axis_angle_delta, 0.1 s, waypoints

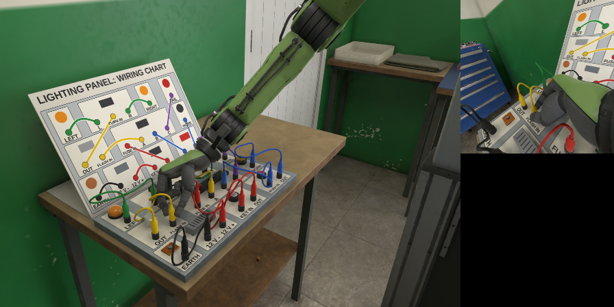R 323 -500 876, 55 38 -74, 57 -82 0, 1, tips 16 36 125, 16 59 125, 7 45 63, -10 43 57. Camera 709 -18 1332, -68 -57 -47, -65 76 1

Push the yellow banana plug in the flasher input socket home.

position: 0.0 0.0 0.0; rotation: -0.03 -0.02 -1.00 0.8; gripper: 0.0; thumb: -0.1 -0.3 -0.1; index: 0.0 0.3 0.0; middle: 0.0 -0.2 0.7; ring: 0.0 -0.1 0.6
